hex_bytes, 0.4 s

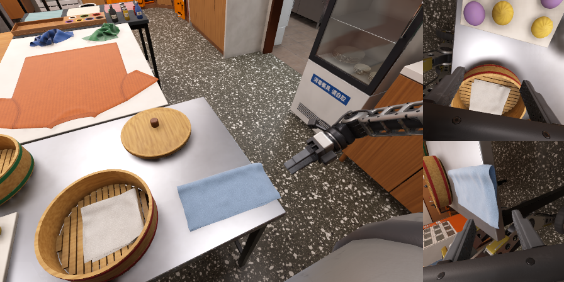R 236 499 343, -77 57 -28, 50 82 29, 55. L -413 321 84, 1 100 2, -42 -2 91, 84. Base. Head -24 48. Camera 1323, 0 74 67, 100 0 0

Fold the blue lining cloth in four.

84282D83F85F809920776A318577FC82C80E7E63D2800800800800800
